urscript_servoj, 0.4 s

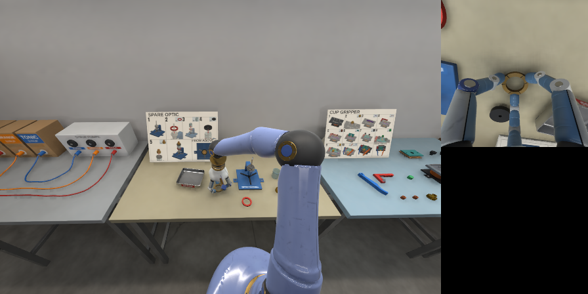R joints 15 34 45 105 -29 54 -31, 484 146 864, 0 0 -100, 28 96 0, 40, tips 0 -27 147, 25 15 146, -24 14 146. Torso joints 456. Base. Camera 25 148 1492, 78 -2 -62, -3 -100 0
servoj([0.2616, 0.5847, 0.7782, 1.8330, -0.5078, 0.9351, -0.5394])
rq_move(183)
set_thumb([0.000, -0.027, 0.147])
set_index([0.025, 0.015, 0.146])
set_middle([-0.024, 0.014, 0.146])
set_torso([0.456])
set_base([0.000, 0.000, 0.0000])

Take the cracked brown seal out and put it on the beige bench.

servoj([0.2604, 0.5799, 0.7731, 1.8474, -0.5084, 0.9225, -0.5247])
rq_move(175)
set_thumb([0.000, -0.030, 0.147])
set_index([0.027, 0.017, 0.146])
set_middle([-0.026, 0.015, 0.146])
